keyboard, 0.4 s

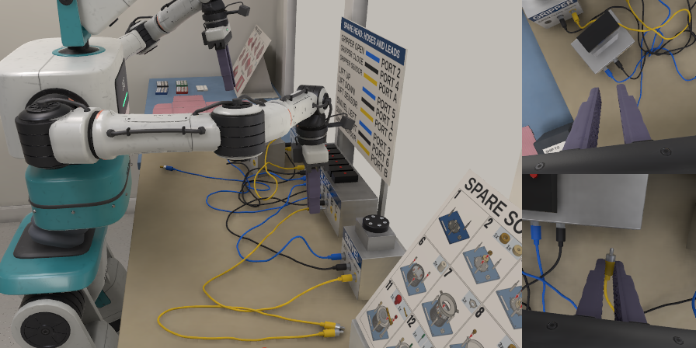R 127 581 1042, 8 100 1, 10 0 -100, 12. L -86 397 1419, 19 98 -2, -9 0 -100, 23. Base. Camera 1497, 0 43 90, 100 -1 0

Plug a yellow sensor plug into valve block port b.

R> d8 f21 w32 q3 x12
